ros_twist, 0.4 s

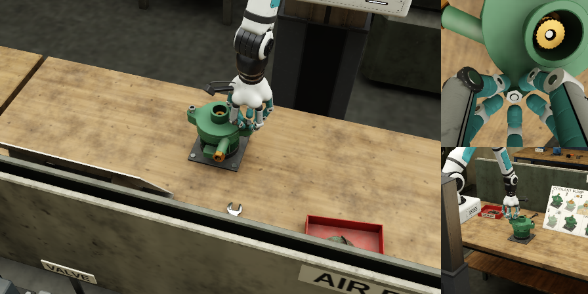R 479 -119 134, 0 0 -100, -86 51 0, 28, tips 0 -22 146, 20 -7 146, 13 18 147, -13 18 147, -21 -7 146. Base. Camera 1366 54 1090, -62 -17 -76, -27 96 1

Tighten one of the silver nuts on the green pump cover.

twist: {linear: {x: 0.000, y: 0.000, z: 0.000}, angular: {x: 0.00, y: 0.00, z: 0.12}}
gripper: {position: 0.026}
thumb: {thumb_x: 0.000, thumb_y: 0.000, thumb_z: 0.000}
index: {index_x: -0.003, index_y: 0.001, index_z: 0.001}
middle: {middle_x: -0.003, middle_y: -0.004, middle_z: 0.002}
ring: {ring_x: 0.002, ring_y: -0.004, ring_z: 0.000}
little: {little_x: 0.006, little_y: 0.001, little_z: -0.001}
cmd_vel: {linear: {x: 0.000, y: 0.000}, angular: {z: 0.000}}
